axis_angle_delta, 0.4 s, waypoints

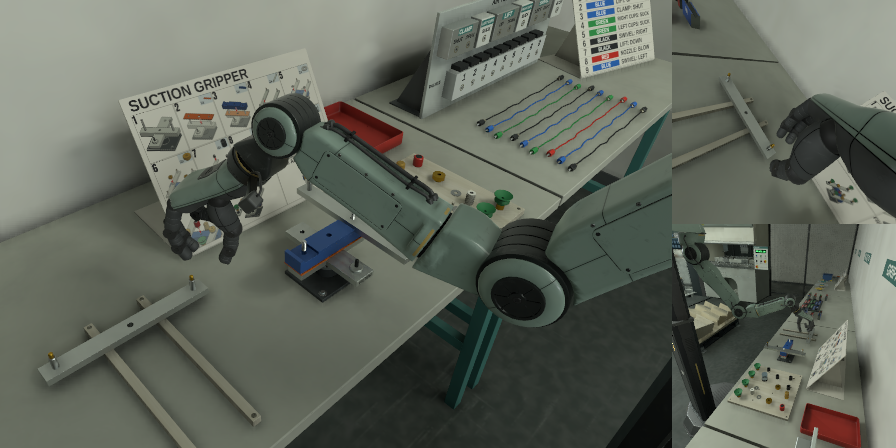R 544 -492 114, 0 0 -100, 80 -59 0, 40, tips 19 27 148, 31 86 150, 8 86 150, -13 48 80. Base. Camera 611 142 669, -32 -71 -62, -93 36 6

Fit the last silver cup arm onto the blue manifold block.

position: 12.2 2.0 -5.8; rotation: -0.01 0.02 -1.00 28.1; thumb: 0.0 0.0 0.0; middle: 0.0 0.0 0.0; ring: 0.0 0.0 0.0
base: 0.0 0.0 0.0
